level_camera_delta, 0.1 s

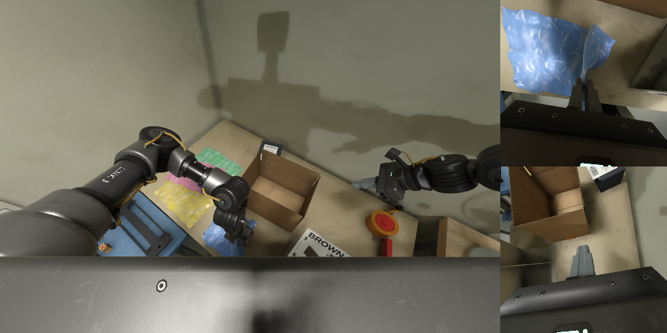R 364 506 267, -50 82 29, 50 0 87, 0. L -37 685 136, 10 99 -6, 83 -12 -55, 7. Base. Head 0 56. Camera 784, 0 83 56, 100 0 0

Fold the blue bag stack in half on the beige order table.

R500500500500500500501 L488489508498500498501 B500500500 E501500
